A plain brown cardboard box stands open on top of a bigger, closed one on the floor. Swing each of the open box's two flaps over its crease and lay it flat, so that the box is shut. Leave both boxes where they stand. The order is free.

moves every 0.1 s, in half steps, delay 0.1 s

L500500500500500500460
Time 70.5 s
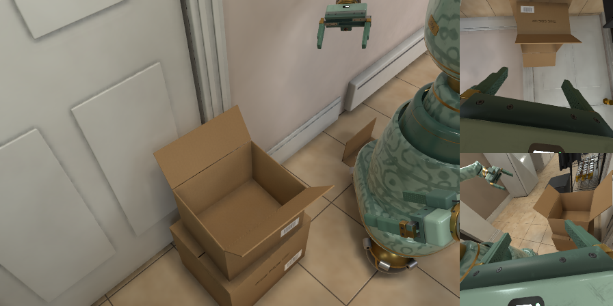C549 R566661477474536410407516533110e647620545 L562661345441555559421475444110e658613341

L489504504492504500460
L473510510480512499460
L464512512474518498460
L464512512471520500460
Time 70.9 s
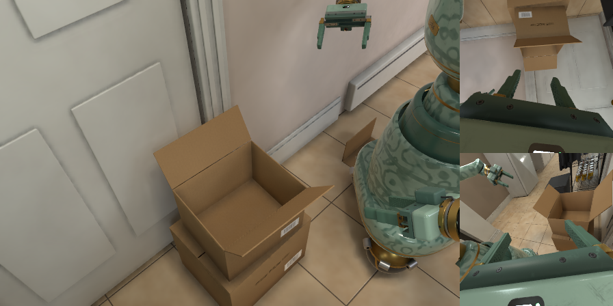C549 R566661477474536410407516533110e647620545 L558663347445561557417471452048e655613340

L464512512469518499467
L466510513469518499500
L466510513469518499500
L469512511469518499500e461508491
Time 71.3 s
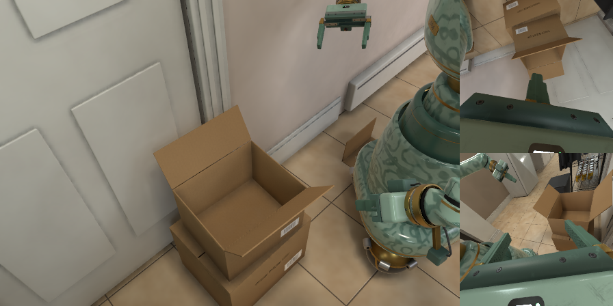C549 R566661477474536410407516533110e647621545 L550666350453574549412462472000e647614335

L469510511469520499500e458510495
L467508511471518500500
L467510511469518499500
L469512511469518499500
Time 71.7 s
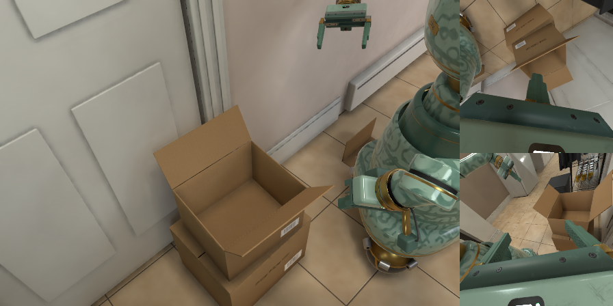C549 R566661477474536410407516533110e647620545 L542668352460584537409459494000e638616334

L467510511469518499500
L467510511469520499500
L466510513471520500500
L464512512471518500500
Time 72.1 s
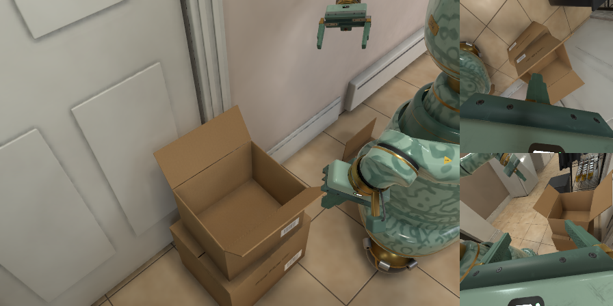C549 R566661477474536410407516533110e647620545 L535671355465591522410461517000e627617333

L464512512471518500500
L466510513473516500500
L475506511482512500500
L489502504492504500500
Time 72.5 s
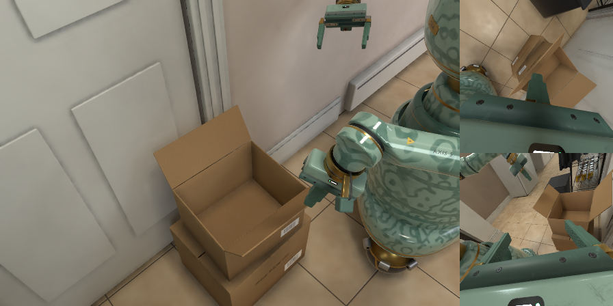C549 R566661477474536410407516533110e647620545 L527674358467594506413467537000e615620337

hold
hold
hold
hold
R500502500e496500507 L502504500
